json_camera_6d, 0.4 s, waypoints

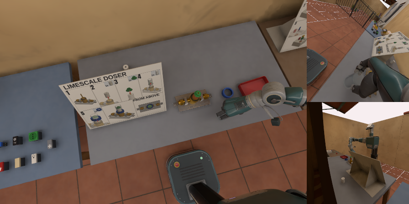R 354 62 757, 1 27 96, -97 25 -6, 34, tips 15 21 124, 24 69 126, 7 71 126, -10 43 56, -22 42 51. Base. Camera 832, -1 -27 -96
{"arm": {"position": [0.354, 0.062, 0.757], "rotation": [0.252, 0.930, -0.269, -0.968, 0.245, -0.056], "gripper": 0.034, "thumb": [0.015, 0.021, 0.124], "index": [0.024, 0.069, 0.126], "middle": [0.007, 0.071, 0.126], "ring": [-0.010, 0.043, 0.056], "little": [-0.022, 0.042, 0.051]}, "base": [0.000, 0.000, 0.000]}

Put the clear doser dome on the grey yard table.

{"arm": {"position": [0.355, 0.066, 0.774], "rotation": [0.251, 0.931, -0.266, -0.968, 0.245, -0.056], "gripper": 0.019, "thumb": [0.019, 0.052, 0.114], "index": [0.022, 0.054, 0.121], "middle": [0.006, 0.054, 0.119], "ring": [-0.011, 0.042, 0.056], "little": [-0.022, 0.042, 0.051]}, "base": [0.000, 0.000, 0.000]}
